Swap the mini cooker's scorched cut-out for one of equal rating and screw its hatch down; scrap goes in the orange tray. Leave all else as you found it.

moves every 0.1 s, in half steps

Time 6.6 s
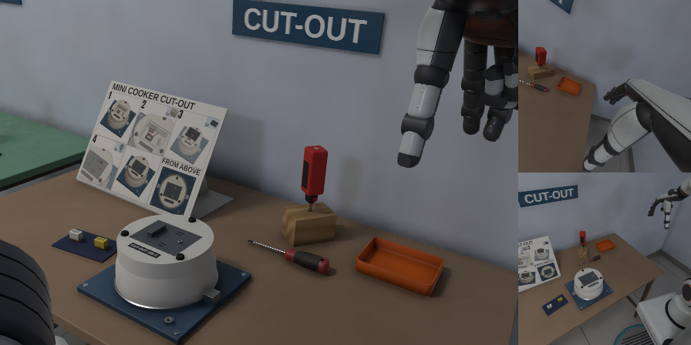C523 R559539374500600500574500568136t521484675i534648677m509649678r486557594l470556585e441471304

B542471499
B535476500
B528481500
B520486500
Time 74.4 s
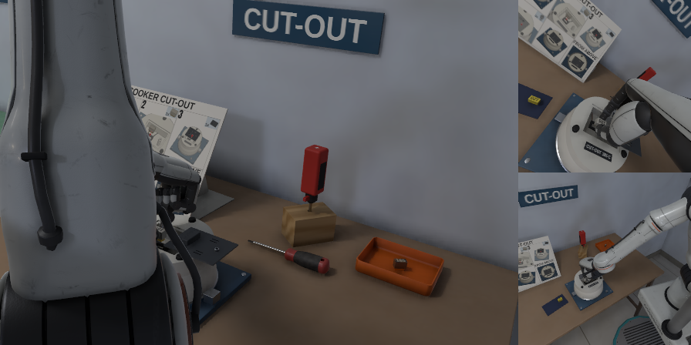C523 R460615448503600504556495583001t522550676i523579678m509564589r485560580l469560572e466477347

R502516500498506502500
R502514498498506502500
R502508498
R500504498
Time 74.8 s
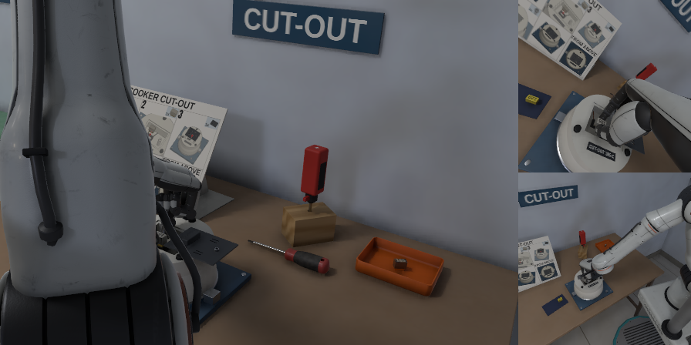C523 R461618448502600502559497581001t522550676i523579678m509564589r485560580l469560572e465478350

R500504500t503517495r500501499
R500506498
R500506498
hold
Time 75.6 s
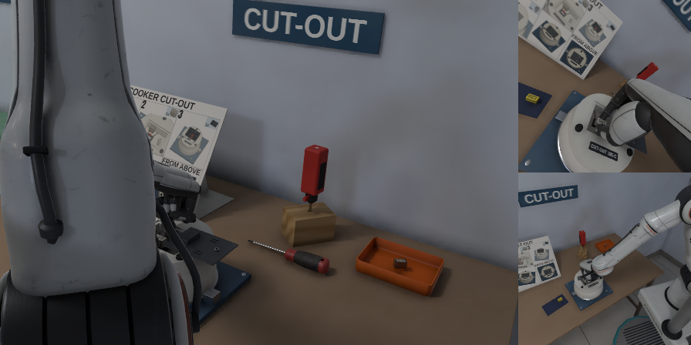C523 R460620448502600503559496581000t522550676i523579678m509564589r486561579l469560572e464479351

hold
hold
R500500498
R500496498
R500494498
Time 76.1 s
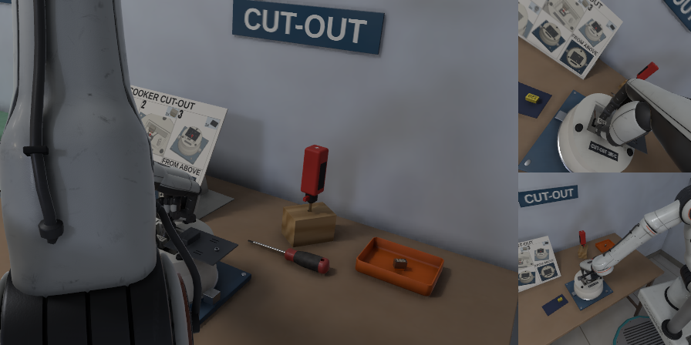C523 R461620448502600503559496581000t522550676i523579678m509564589r486561579l469560572e464479351

hold
hold
R500498498
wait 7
Rt502512496i501489496
Rt501503499i501497499
Rt500499500i500501500
Rt500499500i500501500
Rt500498500i499501500
Rt501498500i500502500
Rt500498500
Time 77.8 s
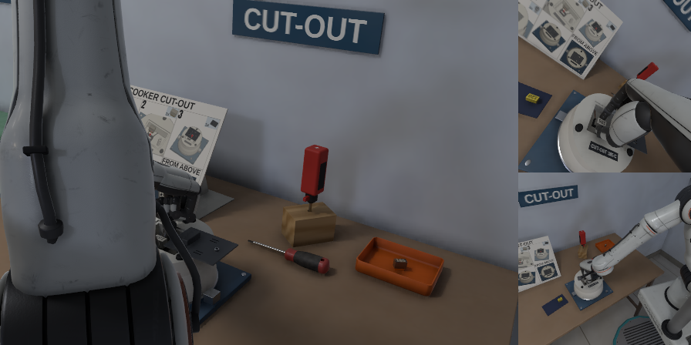C523 R460620448502600503559496581005t522548676i523583678m509564589r486561579l469560572e464479351

Rt500498500
R500496498t500497500
R500488498
R500478498
R500470498m500500501r500500501l500500501
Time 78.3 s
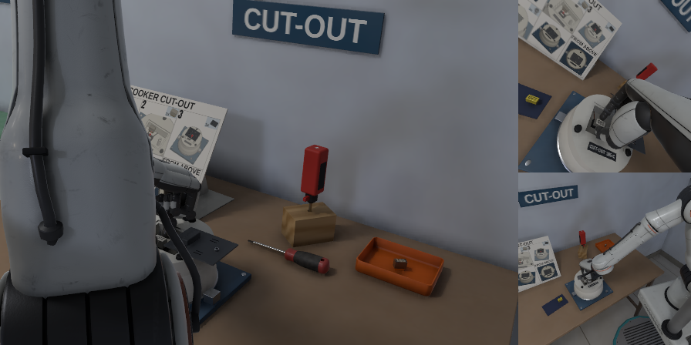C523 R460618448502600503559496581007t522545676i523583678m509564589r486561579l469560572e465478350

R500466498t500502501i499502500m500500503r500499502l500499502
R502460498m500498510r500497509l501497507
R502456498i499502500m500499506r500498506l502495507
R500456498m499499509r500496506l501498507
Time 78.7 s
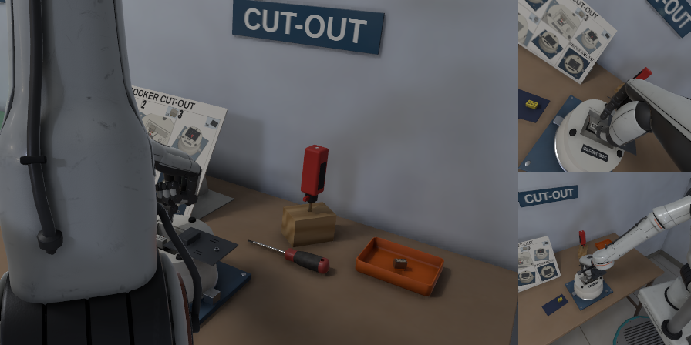C523 R461610448502600503559496581006t522547677i522586678m510562597r486558586l469556578e466476344

R500464498m499499508r500498505l500501504
R500478500l500501504
Rm500500503r500500503
Rm500500502r500501502
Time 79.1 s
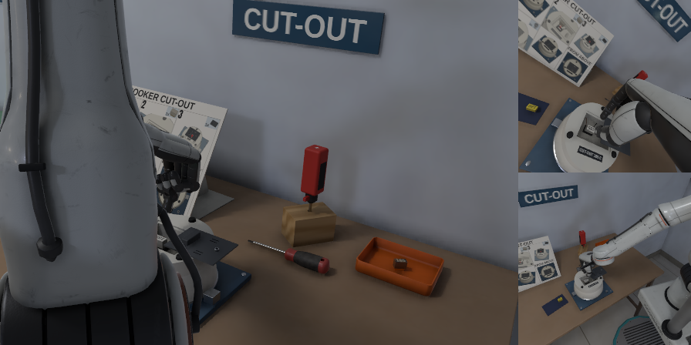C523 R460605448502600503559496581006t522547677i522586678m509561604r486556592l469556584e467475341

Rr500501502l501499501
Rt500499500i500501500
Rt499492501i498511502
Rt499472503i498532503
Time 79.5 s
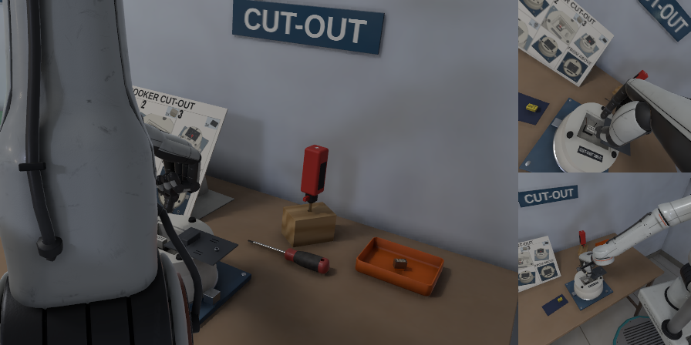C523 R460605448502600503559496581014t521542678i521593680m509562606r486557593l470555585e467475341

Rt500455502i498547501
Rt501452498i499546496
Rt501467496i501530495
Rt500481495i502514496
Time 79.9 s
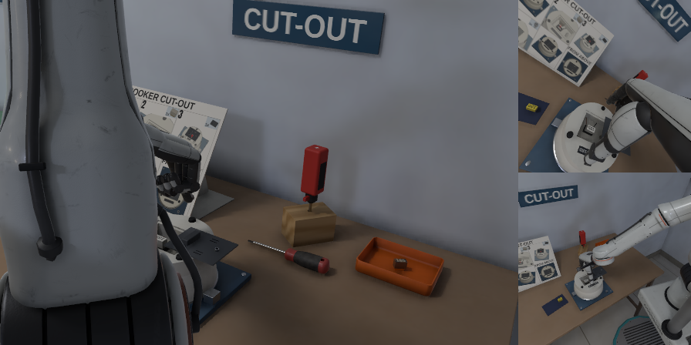C523 R460605448502600503559496581092t522490677i521644677m509561606r486557593l470555585e467475341

Rt500492498
hold
hold
R505498497500508500500t500502501i500491502
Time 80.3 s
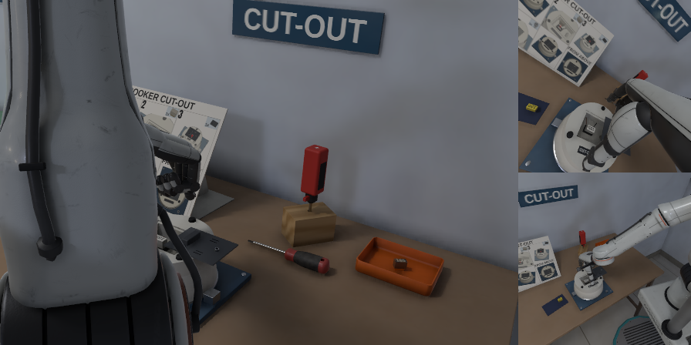C523 R461605448502600503559496580099t522485675i522648676m509561606r486557593l470555585e467475341

R507498495500520500500t500507501i500485502
R511500494500532500500t500511501i500483501
R514502493500542500500t500514501i500487500
R516502491500550500500i499488500
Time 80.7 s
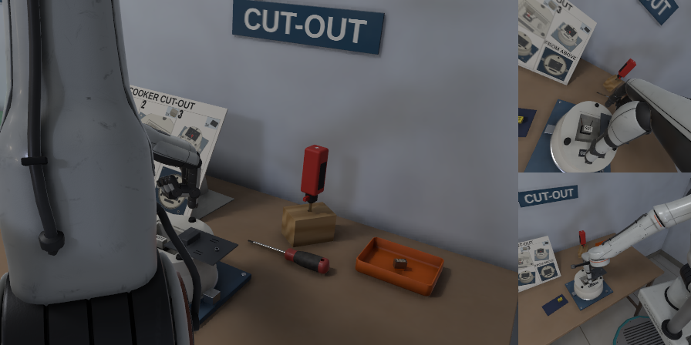C523 R463605447503600502579496562075t522499679i522628678m509561606r486557593l470555585e465476344

R518502491500552500500i499487500
R518504493500552498500t500503498i500487500
R518504491498554498500t499508500i500488493
R518502491498554500500t500511500i501488485
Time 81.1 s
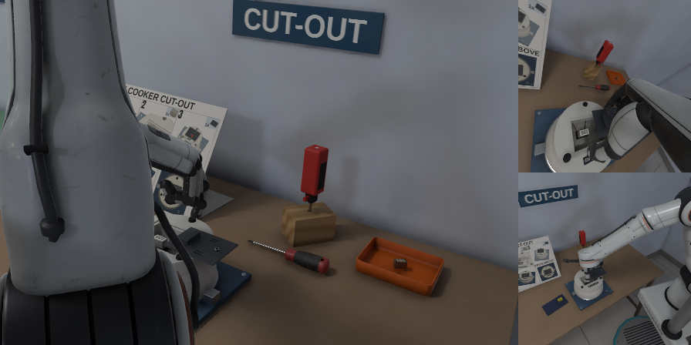C523 R467606445504600501596496526058t521506677i521610674m509561606r486557593l470555585e462480352

R520502492498554500500t500512500i502488480
R520504494498552500500t500510500i502490486
R518504493498554500500t500509498i502490494
R520502492498554500500t500510492i501491499
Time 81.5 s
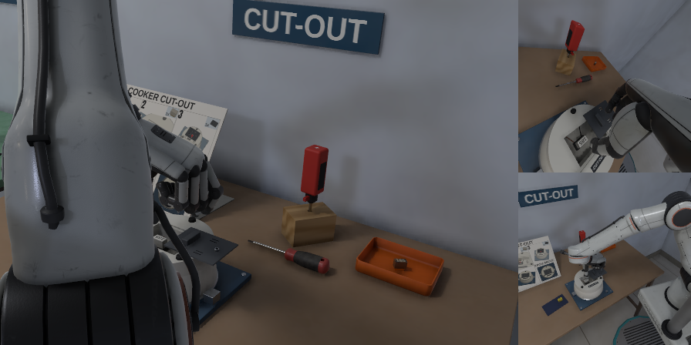C523 R471607444504600500599496486038t522519676i524595657m509561606r486557593l470555585e461485361

R520504492498552500500t501512483i501495500
R520504492500552500500t501511480i500495500
R518506493500550500500t501510486i500496500
R515510495498538500500t501510494
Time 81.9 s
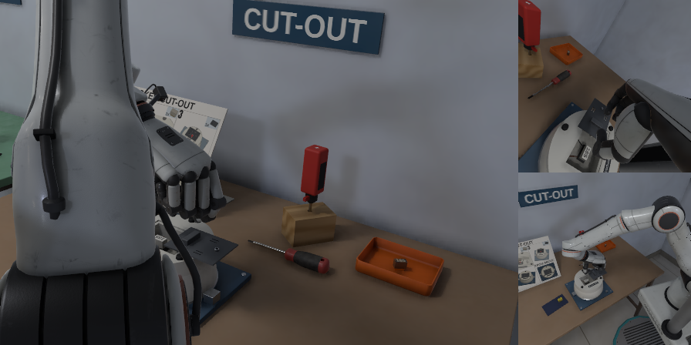C523 R474608442504600498586496450020t523534655i525590657m509561605r486557593l470555585e462491369

R511514494498526500500t501509499
R505508495500512500500
Rt501503500
R500498498t500502500
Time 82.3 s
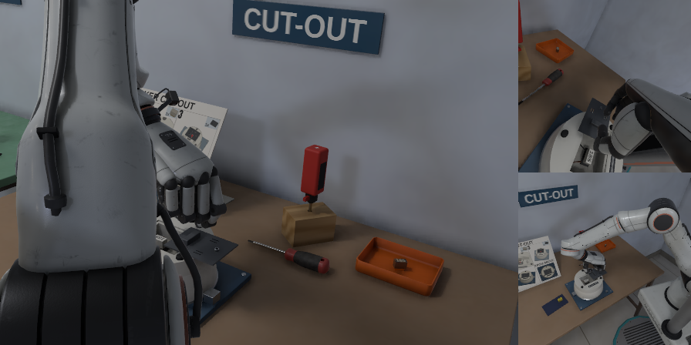C523 R475609442504600497582495443012t524542655i525589657m509561605r486557593l470555585e463493372

Rt500502500
Rt500499499i500498499
Rt501503498i501495498m500501498r500500499l500500498
Rt500501500i500499500m500501500r500500501l501500500
Rt501504499i501497499m500500498r500500499l501500499
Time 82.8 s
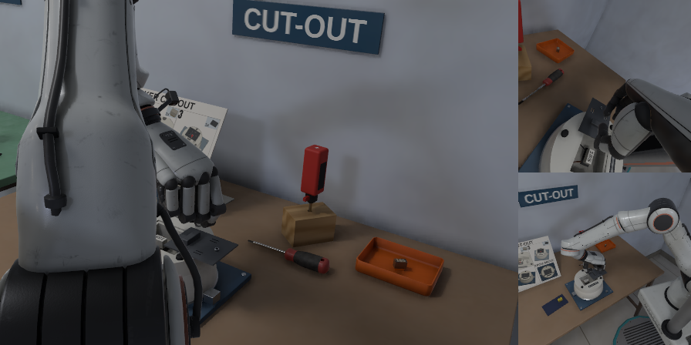C523 R475609442504600497582495443007t525546654i526586656m509562604r486557593l470555584e463493372

Rt500501501i500502501m500500501r500500501l500500501
Rm500500501
Rl500500501
R500502498
R503516494
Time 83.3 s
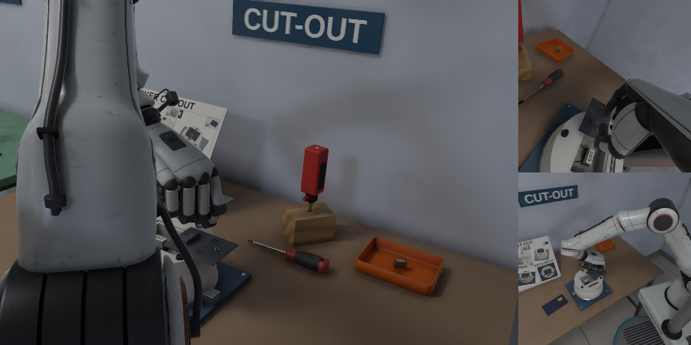C523 R475610442504600497582495443008t525546655i525588657m509562605r486557594l470555585e463493372

R504530493500498500500
R504530493
R501524496
R500518498
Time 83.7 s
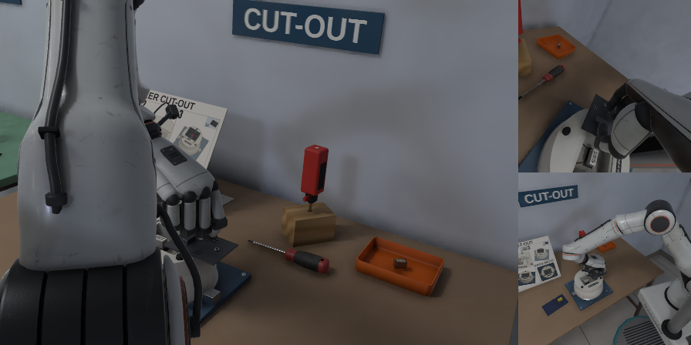C523 R476617441504600497583495444008t525546655i525588657m509562605r486557594l470555585e462495374

R500518498
R500510498
hold
hold
Rt500503500i500497500
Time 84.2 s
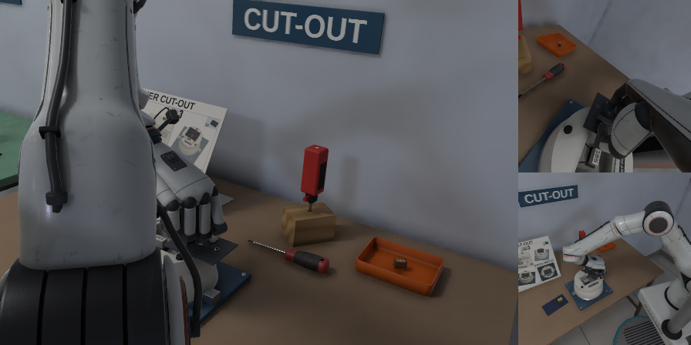C523 R476619441504600497583495444008t525546654i525588657m509562605r486557594l470555585e462496375

Rt500505500i500495500
Ri500495500
Rt500503500i501495500
Rt500502500i501495500
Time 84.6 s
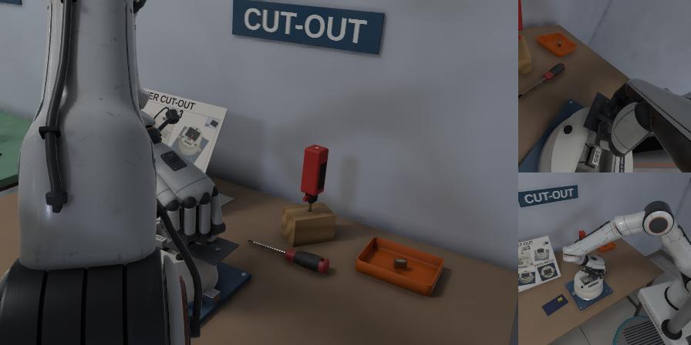C523 R476618441504600497583495444001t525550655i526583657m509562605r486557594l470555585e462496375

R500500498t500498499i500499499
Rt500503497i500496497m500500498r500500498l501500498
Rt501508496i501492496m500499495r500500496l501501496
Rt501511495i502490495r500500496
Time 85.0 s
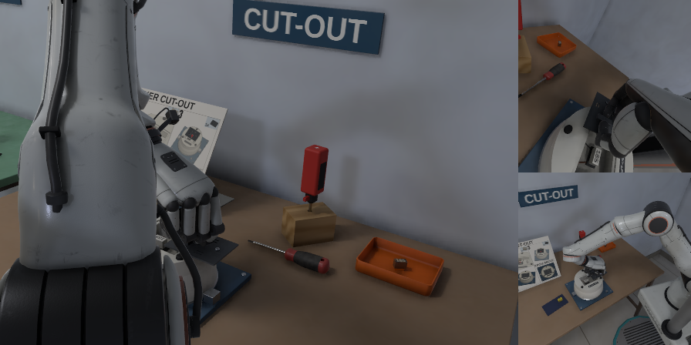C523 R476619441504600497583495444000t525550653i526581656m509561602r486557591l470556582e462496375

Rt501510496m500500495r500500496l501501496
Rt501511496i502490495m500500495r500500496l501501496
Rr500500496
Rm500500496r500501496l500501497
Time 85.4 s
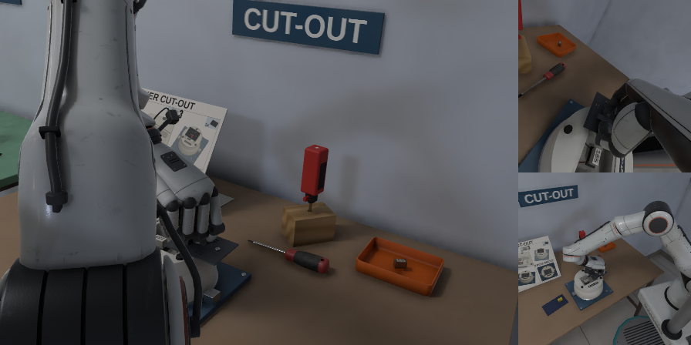C523 R476619441504600497583495444000t525551654i526581656m509561596r486557586l470557578e462496375

Rm500500496r500501496l500501497
hold
R500496498m500501496r499501496l500501497
R500488498
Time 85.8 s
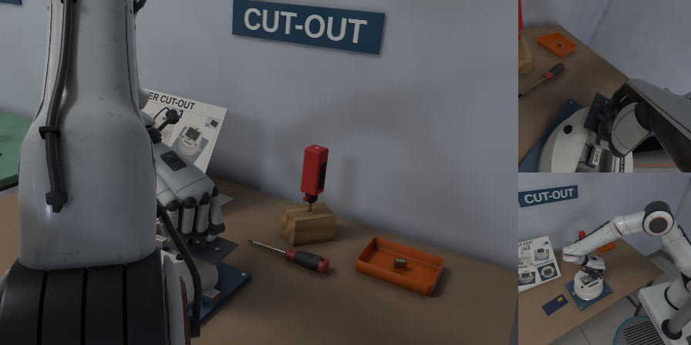C523 R476618441504600497583495444000t525551654i526581656m509562591r486558582l469558574e462496375

R500480498
R496476499m500502498r500502499l500501499
R487476502
R474482507
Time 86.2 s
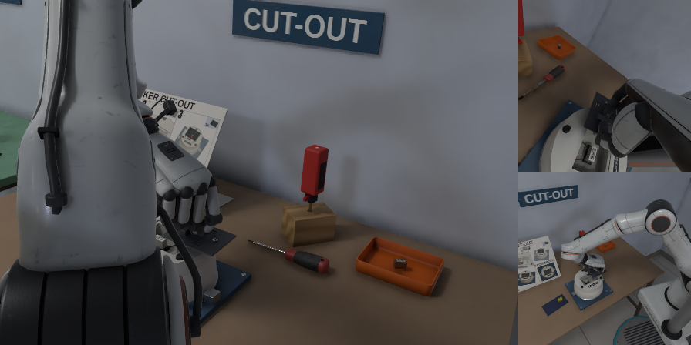C523 R474614442504600498583496444000t525551654i526581656m509564589r486560580l469560573e462495373

R463492513498502498500r499502499
R454500515
R452502517498500498500
R457502514498500498500
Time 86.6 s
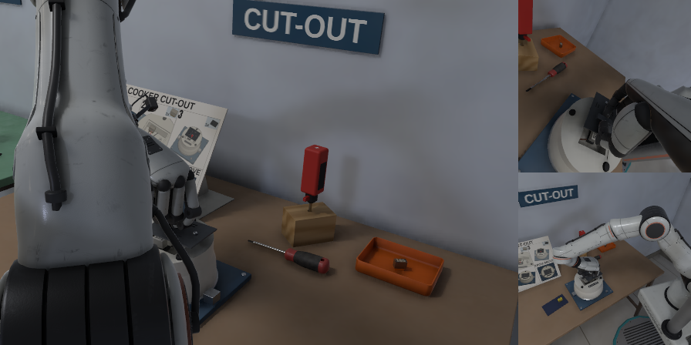C523 R464613446506600496582493443000t525551654i526581656m509564589r485561580l469560572e457499376

R465504511
R474508509500500500500
R482510507
R493506505
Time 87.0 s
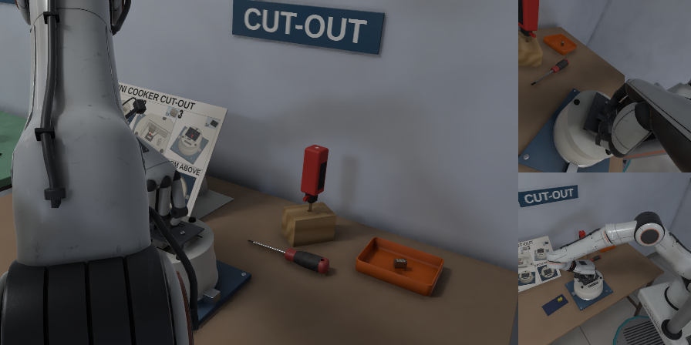C523 R459615448507600495582492443000t525551654i526581656m509564589r485561580l469560572e454504379

hold
R500498498
hold
hold
R499500496502504500500
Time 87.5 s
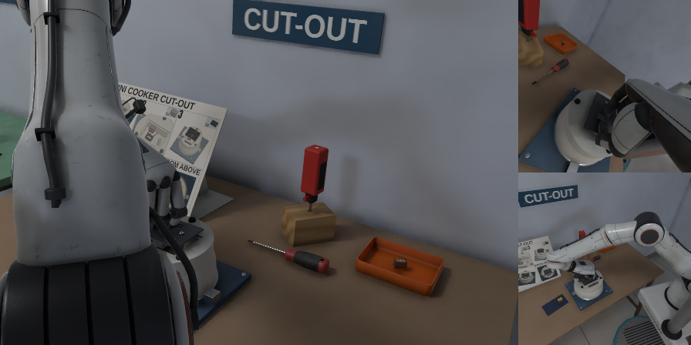C523 R459616448506600496582492443000t525551654i526581656m509564589r485561579l469560572e454504379

R497500495502506500500
R499502496
hold
R500504498
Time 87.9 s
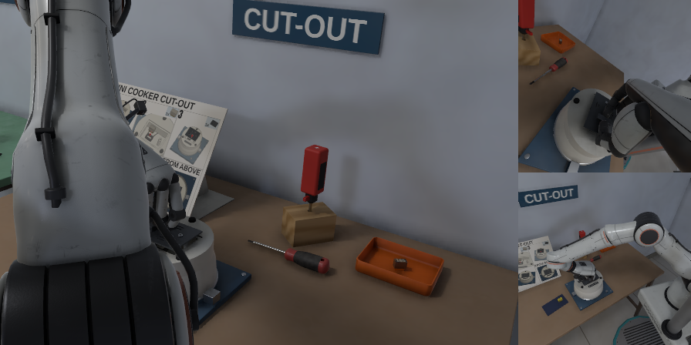C523 R458616447506600496580493441000t525551654i526581656m509564589r485561580l469560572e453504380

R500506498
R500508498
R500506498
R500502498
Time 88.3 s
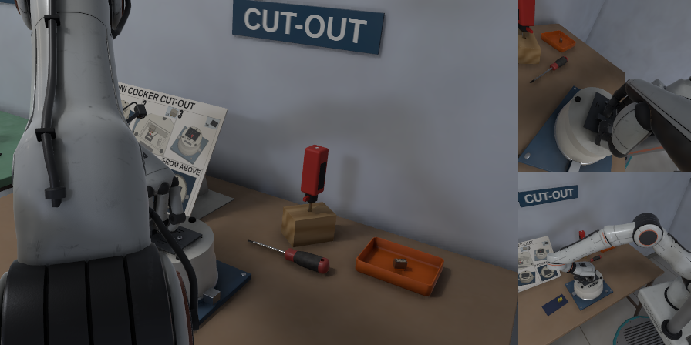C523 R458618448506600496580493441000t524551654i526581656m509564589r485561580l469560572e453505380

hold
hold
R502502500t502511496
R504506503
R502504500
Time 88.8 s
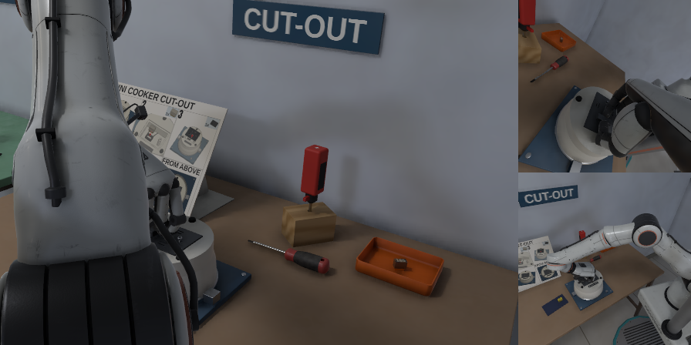C523 R458619448506600496580493441000t524551654i526581656m509564589r485561580l469560572e453506381

R498500500
R498500498
R499500496
R499500494
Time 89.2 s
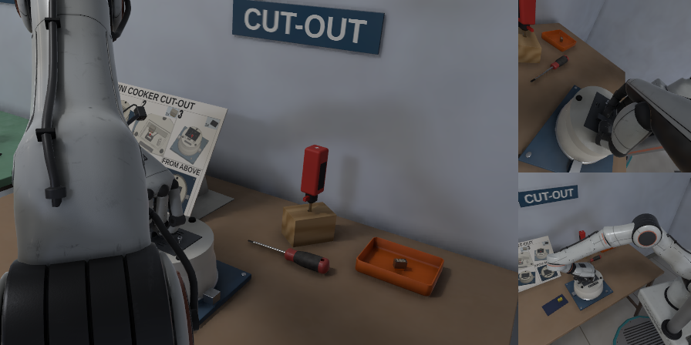C523 R458619448506600496580493441000t525552654i526581656m509564589r485561580l469560572e453506381

R502500492
hold
R505500495
R505500497
R506500499
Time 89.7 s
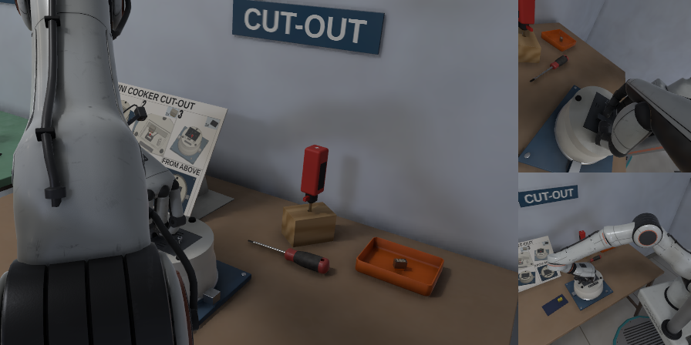C523 R458619447506600496580493441000t525551654i526581656m509564589r485561580l469560572e453505381

R504500501
R502500502
R500502500
R501502496
